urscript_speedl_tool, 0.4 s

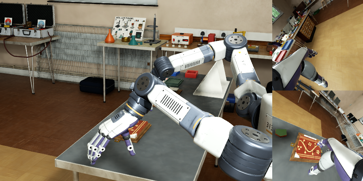R 34 530 1447, 0 100 2, -75 -1 66, 92, tips 15 -7 125, 24 101 126, 6 100 125, -10 41 66, -21 39 60. L -60 470 871, 0 100 0, 96 0 27, 96, tips 15 12 123, 21 -106 124, 4 -106 125, -13 -107 122, -28 -104 102. Base. Camera 688, 0 30 95, 100 -2 0

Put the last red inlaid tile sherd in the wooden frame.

speedl(in_tool([0.001, -0.100, -0.069, 0.00, 0.00, 0.00]), a=5) # right
rq_move(0) # right
set_thumb([0.000, -0.012, -0.003]) # right
set_index([0.000, 0.009, -0.003]) # right
set_middle([0.000, 0.014, 0.000]) # right
set_ring([0.000, 0.000, 0.000]) # right
set_little([0.000, 0.000, 0.000]) # right
speedl(in_tool([0.000, 0.000, 0.000, 0.00, 0.00, 0.00]), a=5) # left
rq_move(0) # left
set_thumb([0.000, 0.000, 0.000]) # left
set_index([0.000, 0.000, 0.000]) # left
set_middle([0.000, 0.000, 0.000]) # left
set_ring([0.000, 0.000, 0.000]) # left
set_little([0.000, 0.000, 0.000]) # left
set_base([0.000, 0.000, 0.000])
